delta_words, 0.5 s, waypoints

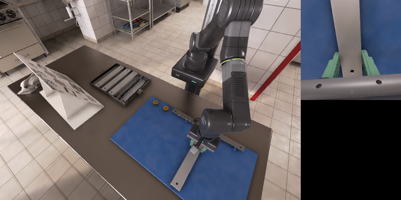R 196 607 222, 0 100 0, -80 0 60, 40. Base. Camera 1510, -2 78 63, 100 2 0

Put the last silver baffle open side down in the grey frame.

R right 1 up 25 near 1 tipaway 0 close 10 B500500500
